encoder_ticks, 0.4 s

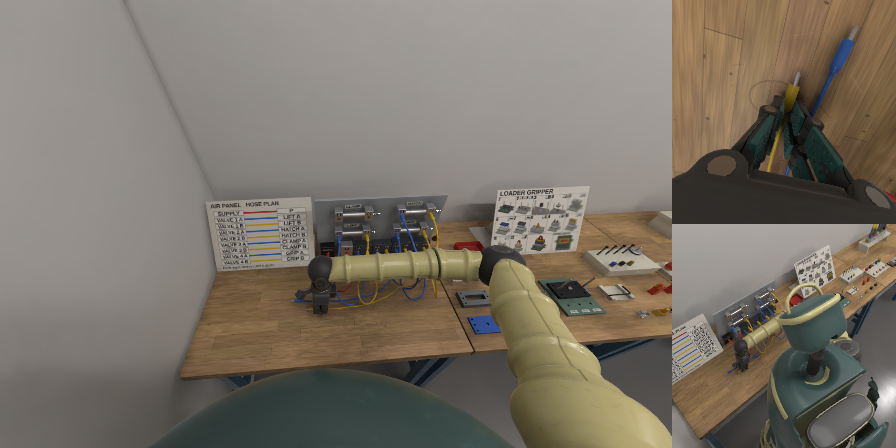R joints 69 22 81 114 -114 -80 -4, 520 104 21, -1 6 -100, 99 14 0, 12. Torso joints 757. Head 6 43. Camera 133 8 810, 73 7 -68, 10 -100 0
2833,2304,2974,3349,747,1141,2007,12,757,2112,2537

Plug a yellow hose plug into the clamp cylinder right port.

2835,2307,2973,3371,745,1133,2024,0,756,2111,2536
